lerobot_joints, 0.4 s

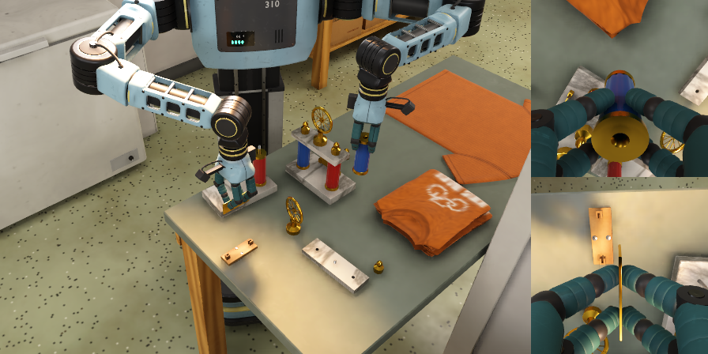R joints 91 32 -100 99 -91 80 36, 469 -95 146, 1 0 -100, -86 -51 -1, 0, tips 19 -5 130, 19 7 130, -19 7 130, -19 -5 131. L joints 98 60 -94 121 -86 90 36, 406 208 220, 0 0 -100, 91 -42 0, 7, tips 19 12 130, 19 -11 130, -19 -12 130, -19 12 130. Torso joints 753. Base. Camera 1320 -154 985, -73 11 -67, 15 99 0
{"right_j1.pos": 91.0, "right_j2.pos": 32.4, "right_j3.pos": -100.3, "right_j4.pos": 98.7, "right_j5.pos": -91.4, "right_j6.pos": 79.6, "right_j7.pos": 36.0, "right_grip.pos": 0, "right_thumb_x.pos": 18.8, "right_thumb_y.pos": -5.3, "right_thumb_z.pos": 129.8, "right_index_x.pos": 18.6, "right_index_y.pos": 6.6, "right_index_z.pos": 130.1, "right_middle_x.pos": -18.6, "right_middle_y.pos": 6.7, "right_middle_z.pos": 130.4, "right_ring_x.pos": -18.6, "right_ring_y.pos": -5.2, "right_ring_z.pos": 130.6, "left_j1.pos": 97.6, "left_j2.pos": 60.1, "left_j3.pos": -94.4, "left_j4.pos": 121.2, "left_j5.pos": -85.7, "left_j6.pos": 89.9, "left_j7.pos": 36.1, "left_grip.pos": 6, "left_thumb_x.pos": 18.7, "left_thumb_y.pos": 11.9, "left_thumb_z.pos": 130.0, "left_index_x.pos": 18.6, "left_index_y.pos": -11.4, "left_index_z.pos": 129.9, "left_middle_x.pos": -18.6, "left_middle_y.pos": -11.6, "left_middle_z.pos": 129.8, "left_ring_x.pos": -18.6, "left_ring_y.pos": 12.3, "left_ring_z.pos": 130.0, "t1.pos": 752.5, "forward.pos": 0.0, "left.pos": 0.0, "turn_left.pos": 0.0}

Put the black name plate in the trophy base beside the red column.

{"right_j1.pos": 96.0, "right_j2.pos": 39.3, "right_j3.pos": -97.6, "right_j4.pos": 120.4, "right_j5.pos": -88.3, "right_j6.pos": 84.1, "right_j7.pos": 52.4, "right_grip.pos": 0, "right_thumb_x.pos": 18.8, "right_thumb_y.pos": 10.8, "right_thumb_z.pos": 120.6, "right_index_x.pos": 18.6, "right_index_y.pos": -18.5, "right_index_z.pos": 113.7, "right_middle_x.pos": -18.6, "right_middle_y.pos": -19.5, "right_middle_z.pos": 114.0, "right_ring_x.pos": -18.6, "right_ring_y.pos": 21.0, "right_ring_z.pos": 113.1, "left_j1.pos": 97.0, "left_j2.pos": 60.1, "left_j3.pos": -94.8, "left_j4.pos": 121.2, "left_j5.pos": -86.5, "left_j6.pos": 89.2, "left_j7.pos": 36.1, "left_grip.pos": 0, "left_thumb_x.pos": 17.1, "left_thumb_y.pos": 0.2, "left_thumb_z.pos": 125.0, "left_index_x.pos": 21.6, "left_index_y.pos": 8.6, "left_index_z.pos": 119.9, "left_middle_x.pos": -15.6, "left_middle_y.pos": 9.3, "left_middle_z.pos": 119.0, "left_ring_x.pos": -15.6, "left_ring_y.pos": -10.6, "left_ring_z.pos": 118.0, "t1.pos": 758.7, "forward.pos": -0.2, "left.pos": 0.0, "turn_left.pos": 0.0}
